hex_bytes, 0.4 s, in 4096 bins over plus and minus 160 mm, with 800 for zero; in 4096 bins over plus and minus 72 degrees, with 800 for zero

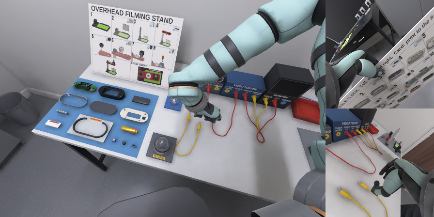R 168 430 262, 5 99 15, 96 0 -29, 11, tips 14 23 91, 14 56 92, 5 36 62. L -562 553 -430, 1 100 0, 97 -1 24, 0, tips 12 -38 104, 15 -47 104, 2 -47 105. Base. Head -14 46. Camera 1320, 3 82 57, 100 -4 0

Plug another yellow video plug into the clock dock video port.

7A7802A008008017F1DB7800800800800800800800800800800800800800800800FFF800800800800800800800800800800800800800800
